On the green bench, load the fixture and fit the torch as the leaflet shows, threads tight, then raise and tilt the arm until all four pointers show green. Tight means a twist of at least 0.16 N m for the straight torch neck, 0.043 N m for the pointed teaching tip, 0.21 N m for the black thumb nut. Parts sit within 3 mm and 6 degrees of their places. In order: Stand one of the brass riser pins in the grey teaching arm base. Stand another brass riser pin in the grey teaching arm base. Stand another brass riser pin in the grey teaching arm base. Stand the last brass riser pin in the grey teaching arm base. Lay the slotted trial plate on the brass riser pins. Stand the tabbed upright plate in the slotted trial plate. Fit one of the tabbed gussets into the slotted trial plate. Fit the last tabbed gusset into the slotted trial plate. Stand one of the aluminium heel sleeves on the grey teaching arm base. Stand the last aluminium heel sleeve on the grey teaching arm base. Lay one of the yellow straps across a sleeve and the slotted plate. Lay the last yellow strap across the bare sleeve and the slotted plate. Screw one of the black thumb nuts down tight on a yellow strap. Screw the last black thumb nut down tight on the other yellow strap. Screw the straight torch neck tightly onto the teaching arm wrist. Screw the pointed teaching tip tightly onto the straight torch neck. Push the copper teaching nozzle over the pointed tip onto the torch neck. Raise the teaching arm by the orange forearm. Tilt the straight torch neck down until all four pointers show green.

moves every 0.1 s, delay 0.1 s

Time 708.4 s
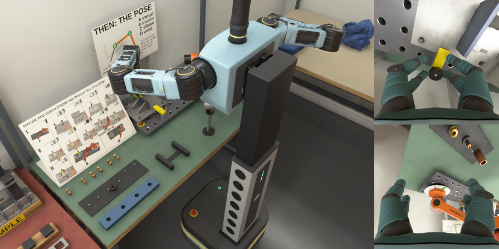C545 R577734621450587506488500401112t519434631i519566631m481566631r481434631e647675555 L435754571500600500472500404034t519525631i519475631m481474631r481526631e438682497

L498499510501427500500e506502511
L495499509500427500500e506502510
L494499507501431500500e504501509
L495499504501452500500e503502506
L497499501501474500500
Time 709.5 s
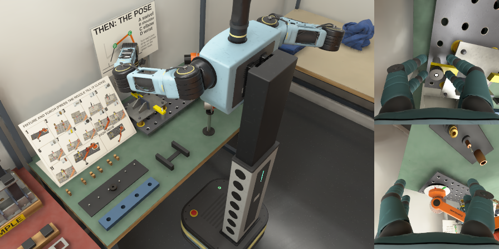C545 R577734621450587506488500401112t519434631i519566631m481566631r481434631e647675555 L433754576500600500585500447034t519525631i519475631m481474631r481525631e440684502

L501499499500501500500t500492500i500511500m500511500r500489500
L501499499500501500500t500496500i500505500m500499500r500500499
L501500499500502500500t500497499i500502499m500506498r500493498
L500500499t500492497i500509496m500515495r500484494
L500500499500502500500t500487494i500518491m500524490r500475490
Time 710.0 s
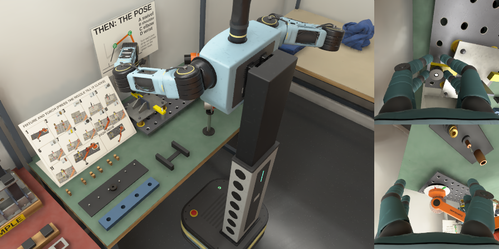C545 R577734621450587506488500401112t519434631i519566631m481566631r481434631e647675555 L433754576500600500584500445011t519513631i519486631m481478632r481521632e441683502

L501499498500506500500t500485493i500522489m500529487r500470486
L503499496500526500500t500490495i500515492r500471487
L505499493500548500500t500493496i500511494m500526488r500473487
L506500490501564500500t500494497i500510495m500525490r500474489e494496491
L505500488501571500500t500495497i500509495m500524490r500475489e493495490
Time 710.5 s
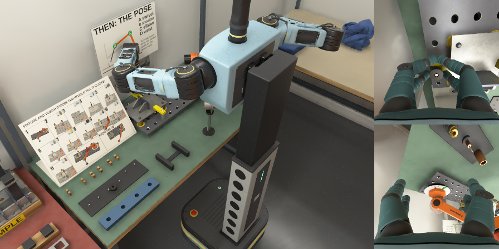C545 R577734621450587506488500401112t519434631i519566631m481566631r481434631e647675555 L434754575500600500560500420000t519506628i519495627m481480631r481519632e440684501

L502499487500573500500m500523490r500476489e494495490
L500500487500573500500e495497491
L498500487500573500500t500494497m500525489r500475489e495496491
L496499487500573500500t500492496i500511494m500527488r500473487e495496491
L493499489500573500500i500512494r500472487e496496493
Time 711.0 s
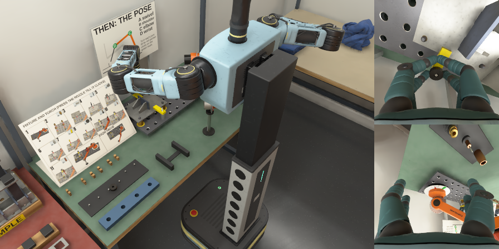C545 R577734621450587506488500401112t519434631i519566631m481566631r481434631e647674555 L435754571500600501459501409000t519507628i519495627m481480631r481519631e437682496

L491499490499573500500e497496495
L490499492500573501500e497495497
L489499494500573501500
L489499497500573501500r500473487
L489499499500574500500
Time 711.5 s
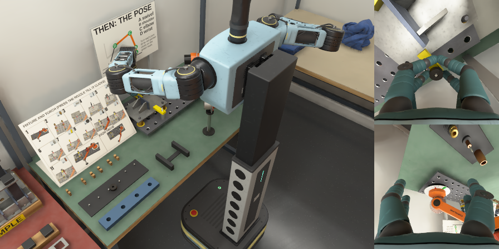C545 R577734621450587506488500401112t519434631i519566631m481566631r481434631e647675555 L431754568500600500400500493000t519506627i519495627m481480631r481519631e436680494

L489499502500574500500i500511494
L491500503500570500500e503497509
L494499502500549501500e503498507
L497499500501526501500e501498504
hold
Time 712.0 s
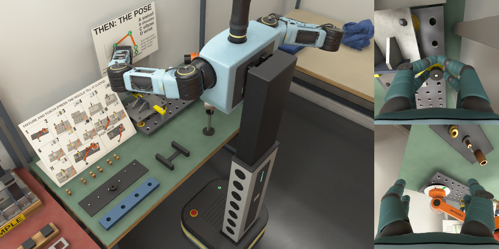C545 R577734621450587506488500401112t519434631i519566631m481566631r481434631e647675555 L427754570500600500436500577000t519506627i519495627m481480631r481519631e437679496

hold
hold
hold
L500499498500500500500
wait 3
L500499498500499500500t500494497i500510495m500525489r500475489
L500499497500497500500t500502500i500500499m500515494r500485494
L500499497500495500500t500513503i500486504m500502499r500499499
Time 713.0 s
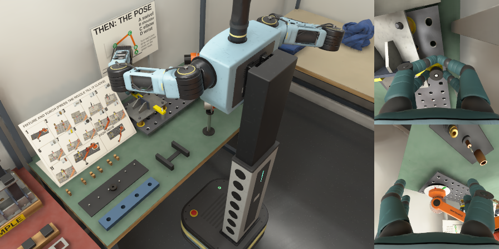C545 R577734621450587506488500401112t519434631i519566631m481566631r481434631e647675555 L427755570500600500439500579000t519506627i519495627m481480631r481519631e437679496

L501499496500489500500t500518504i500479505m500495500r500506500
L503499495500471500500t500516503i500481504m500494500r500506500
L506499493500450500500m500494500r500506499
L509500494500435500500m500497500r500503499e498500495
L511500495500429500500r500501500
